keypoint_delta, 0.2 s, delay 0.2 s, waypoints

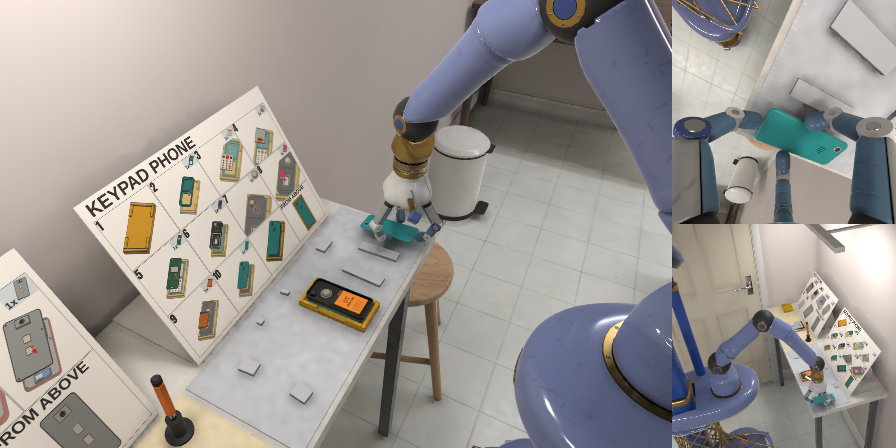R 124 636 712, -1 100 1, -87 -1 49, 52, tips 0 -35 137, 29 17 135, -30 16 135. Base. Camera 1467, -1 65 76, 100 1 0

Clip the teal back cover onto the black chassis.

R485496482488500503515501489t500501500i497499499m503499499 B500500500
